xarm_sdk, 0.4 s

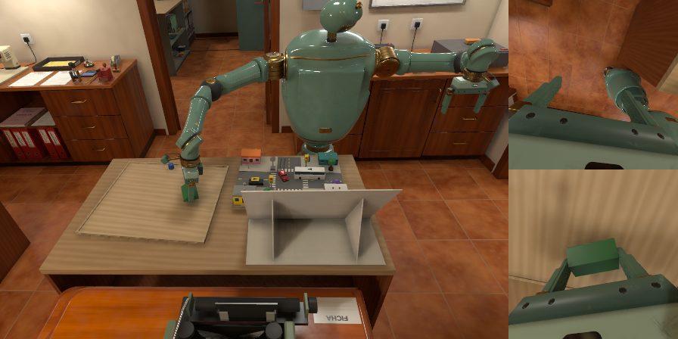R 551 -569 50, 6 -16 -99, -95 -32 0, 81. L 340 458 243, 0 0 -100, 0 -100 0, 110. Base. Camera 1430 -275 812, -79 -4 -61, -2 100 -4
right.set_servo_cartesian([550.7, -569.1, 49.9, -179.8, -9.9, -71.6])
right.set_gripper_position(627)
left.set_servo_cartesian([339.9, 457.6, 242.7, 180.0, 0.1, 0.0])
left.set_gripper_position(850)
base.move(0.0, 0.0, 0.0)

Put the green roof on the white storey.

right.set_servo_cartesian([552.2, -540.9, 112.1, -179.7, -9.9, -67.8])
right.set_gripper_position(552)
left.set_servo_cartesian([339.8, 457.5, 242.8, 180.0, 0.0, 0.0])
base.move(0.1, -0.2, 0.0)
